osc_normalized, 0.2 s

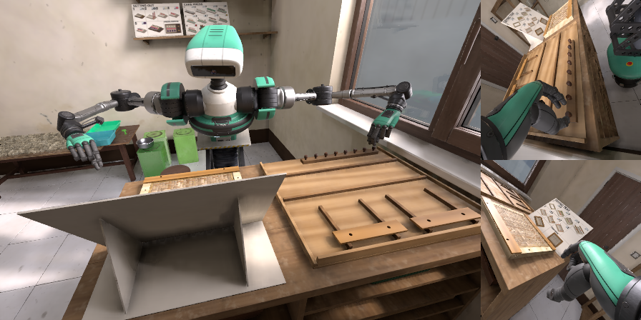R 419 -434 113, 36 32 -88, 66 58 48, 50, tips 15 2 124, 15 91 125, 6 44 74, -9 40 66, -21 40 59. L 309 650 67, 1 0 -100, -52 86 0, 24, tips 15 -28 124, 24 -66 125, 6 -67 125, -10 -40 66, -22 -40 59. Base. Camera 1102 19 476, -87 5 -49, 9 100 -4

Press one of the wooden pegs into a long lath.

[0.000, 0.000, 0.000, 0.000, 0.000, 0.000, -0.04, 0.000, 0.000, 0.000, 0.000, 0.000, 0.000, 0.000, 0.000, 0.000, 0.000, 0.000, 0.000, 0.000, 0.000, 0.000, 0.000, 0.001, -0.003, 0.000, 0.000, 0.000, 0.51, 0.000, 0.000, 0.000, 0.000, 0.000, 0.000, 0.000, 0.000, 0.000, 0.000, 0.000, 0.000, 0.000, 0.000, 0.000, 0.000, 0.000, 0.000]
